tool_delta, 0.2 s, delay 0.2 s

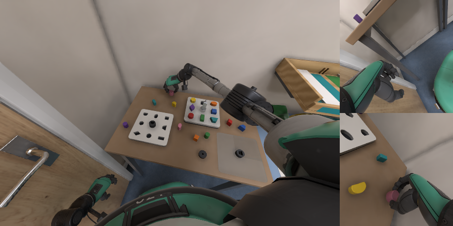R 21 512 605, 4 97 24, -98 0 19, 29, tips 15 25 124, 24 67 125, 6 70 125, -10 43 56, -22 42 51. L -289 707 61, -1 100 0, -21 -1 -98, 40, tips 15 -19 125, 21 -74 125, 4 -74 125, -12 -75 122, -27 -77 109. Base. Camera 1352, 1 78 63, 100 -2 0

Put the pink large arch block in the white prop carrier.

R503500508499504500485t501518496i499494499m500489497r500500500l501499500 L500500500t501500499i500500500m500499500r500500500l500500500 B500500500
